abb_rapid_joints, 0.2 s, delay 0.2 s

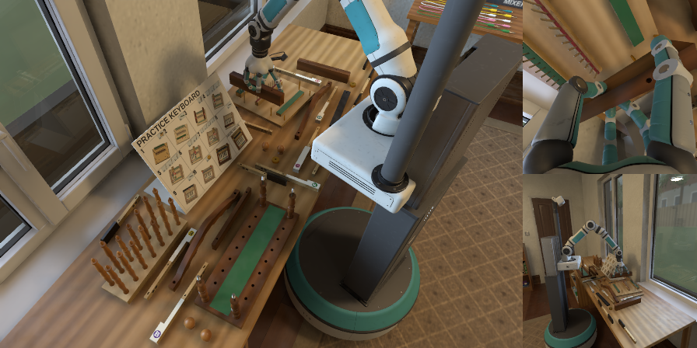R joints 3 39 102 2 36 -103, 618 -10 139, 4 1 -100, -15 99 0, 23, tips 0 -21 146, 89 -29 145, 10 16 145, -10 16 145, -89 -29 145. Torso joints 672. Base. Camera -210 812 1017, 44 -45 -77, -71 -70 0
MoveAbsJ [2.8,39.4,101.6,2.1,36.2,-102.9], vmax, fine, tool0;
g_MoveTo 23.4;
Set_thumb [0.0,-21.4,146.1];
Set_index [89.3,-28.8,145.3];
Set_middle [10.2,16.0,145.1];
Set_ring [-9.9,15.9,145.3];
Set_little [-88.7,-28.6,145.1];
Set_torso [672.2];
Set_base [0.0,0.0,0.0];

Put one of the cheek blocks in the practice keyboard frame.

MoveAbsJ [2.4,39.8,102.3,0.8,34.3,-102.0], vmax, fine, tool0;
g_MoveTo 8.2;
Set_thumb [0.0,6.9,127.1];
Set_index [89.2,-28.7,145.4];
Set_middle [13.3,-6.0,135.1];
Set_ring [-13.0,-7.1,134.3];
Set_little [-88.8,-28.7,145.0];
